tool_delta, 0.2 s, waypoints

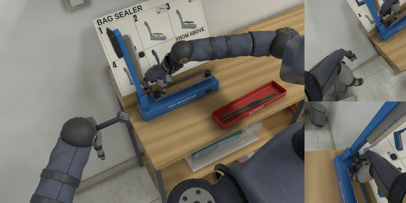R -73 721 685, 1 100 0, -94 1 34, 21, tips 15 29 124, 24 65 125, 6 64 125, -10 40 64, -21 39 58. L -236 627 412, 0 100 0, 41 0 -91, 70, tips 15 -5 124, 24 -89 125, 7 -89 125, -10 -40 66, -21 -39 60. Base. Camera 810, -9 74 66, 99 12 0

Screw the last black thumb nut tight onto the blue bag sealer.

R499500499500500505483t500509498i499494499m500497498r500501497l500501497 L500500500500500500501t500500500i500501500m500501500r500500500l500500499 B500500500
